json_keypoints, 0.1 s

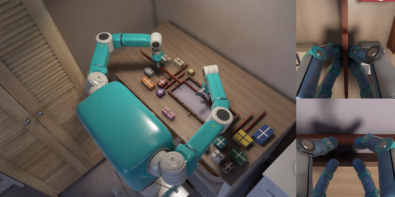R 536 -14 70, 0 -1 -100, 71 70 0, 33, tips 0 -23 123, 23 0 123, 0 23 124, -24 0 123. L 478 349 92, 0 -1 -100, -71 -70 0, 6, tips 0 9 123, 10 0 123, 0 -10 123, -10 0 123. Base. Camera -121 -517 1261, 27 50 -82, 77 -62 -13
{"right": {"points": [535.3, -13.4, 189.8, 517.0, -32.5, 69.8, 554.4, 4.4, 69.8], "thumb": [0.0, -23.0, 123.5], "index": [23.1, 0.0, 122.7], "middle": [0.0, 22.9, 123.6], "ring": [-23.5, 0.0, 123.2]}, "left": {"points": [478.0, 350.0, 211.8, 468.9, 340.4, 91.9, 487.1, 358.3, 91.7], "thumb": [0.0, 9.4, 123.0], "index": [9.9, 0.0, 122.8], "middle": [0.0, -9.5, 123.1], "ring": [-10.0, 0.0, 122.5]}, "base": [0.0, 0.0, 0.000]}

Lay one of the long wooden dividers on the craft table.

{"right": {"points": [534.2, -8.2, 175.8, 516.0, -27.0, 55.7, 553.4, 9.8, 55.8], "thumb": [0.0, -23.4, 122.8], "index": [23.3, 0.0, 122.8], "middle": [0.0, 23.4, 123.3], "ring": [-23.4, 0.0, 123.2]}, "left": {"points": [479.0, 408.5, 212.6, 471.9, 401.2, 92.7, 486.1, 415.2, 92.6], "thumb": [0.0, -4.1, 115.3], "index": [-9.2, 0.0, 111.2], "middle": [0.0, 10.5, 110.7], "ring": [7.8, 0.0, 111.4]}}
